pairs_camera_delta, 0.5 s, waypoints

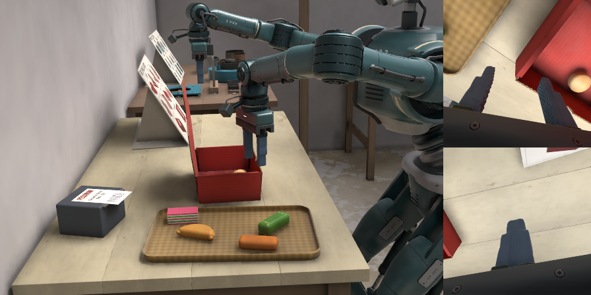R -67 -218 1753, 4 96 29, -3 -29 96, 0. L 81 24 1334, 4 95 30, -41 -26 87, 56. Base. Camera 538, -4 -95 -30

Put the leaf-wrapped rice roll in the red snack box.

R: position x=+0 y=+0 z=+0 | L: position x=+43 y=+59 z=-125 rotation rx=-1.1 ry=-20.4 rz=-6.8 | base forward=+0 left=+0 turn_left=+0.0
